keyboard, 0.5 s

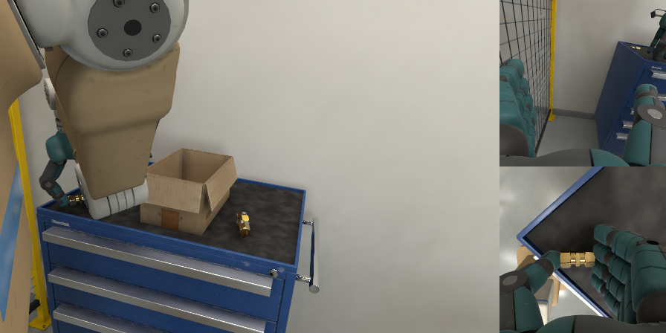R -413 376 737, 2 100 9, 77 -8 63, 46, tips 0 -45 180, 43 26 186, 14 27 186, -14 27 186, -43 26 186. L -883 386 400, 23 7 97, 96 -18 -21, 156, tips 0 97 180, 43 -93 183, 14 -93 183, -14 -93 183, -43 -93 183. Camera 1381, 3 32 95, 99 -11 0

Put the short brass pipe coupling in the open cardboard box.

R> d14 r66 w18 i13 q3 j8 x15
